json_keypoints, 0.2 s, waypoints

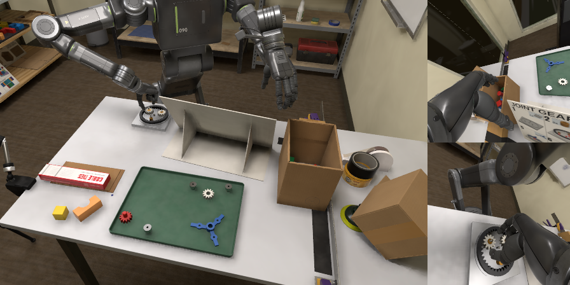R 134 -240 67, 0 0 -100, -46 89 0, 26, tips 15 19 124, 15 75 125, 7 44 65, -10 42 58, -22 41 52. L 621 83 351, 0 0 -100, -100 0 0, 96, tips 15 12 123, 21 -106 124, 4 -106 125, -13 -107 122, -28 -104 102. Base. Camera 1291 -379 871, -69 28 -67, 36 93 2
{"right": {"points": [133.9, -239.8, 187.0, 144.3, -259.9, 66.9, 123.3, -219.3, 67.0], "thumb": [15.0, 18.7, 124.1], "index": [14.8, 74.8, 125.5], "middle": [6.9, 43.9, 65.0], "ring": [-10.4, 41.7, 57.6], "little": [-22.2, 41.2, 52.4]}, "left": {"points": [621.3, 83.2, 471.1, 563.0, 83.1, 351.3, 679.0, 83.2, 351.0], "thumb": [15.0, 12.0, 123.1], "index": [21.1, -105.7, 124.2], "middle": [4.0, -106.2, 125.3], "ring": [-12.6, -106.9, 121.5], "little": [-28.1, -104.4, 102.2]}, "base": [0.0, 0.0, 0.000]}

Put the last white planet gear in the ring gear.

{"right": {"points": [230.9, -263.8, 211.9, 235.7, -287.5, 91.8, 226.1, -239.6, 91.9], "thumb": [15.0, 16.7, 124.1], "index": [14.8, 76.5, 125.5], "middle": [6.2, 43.8, 72.8], "ring": [-10.4, 40.5, 63.6], "little": [-21.9, 40.1, 58.0]}, "left": {"points": [621.1, 83.0, 471.1, 563.1, 83.1, 351.2, 679.1, 83.1, 351.1]}, "base": [-0.1, 0.0, -0.001]}
